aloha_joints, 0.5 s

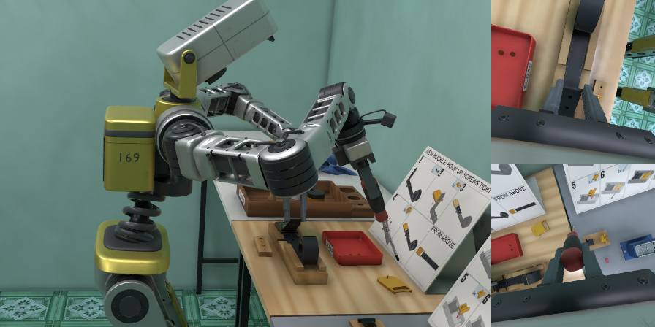R joints 105 63 -81 123 -96 93 -116, 432 -245 1096, 44 -2 -90, -8 -100 -1, 28. L joints 86 57 -101 121 -87 57 -30, 368 128 900, 1 -42 -91, -100 -1 0, 32. Torso joints 410. Base. Camera -74 -1634 1528, 16 95 -26, 99 -15 6
[1.504, 0.997, -1.763, 2.104, -1.518, 0.988, -0.518, 0.29, 1.827, 1.099, -1.417, 2.150, -1.672, 1.621, -2.024, 0.26, 0.410, 0.000, 0.000, 0.000]

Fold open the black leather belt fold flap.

[1.406, 1.266, -1.662, 2.050, -1.145, 0.921, -1.013, 0.28, 1.828, 1.098, -1.417, 2.150, -1.673, 1.622, -2.023, 0.17, 0.410, 0.000, 0.000, 0.000]
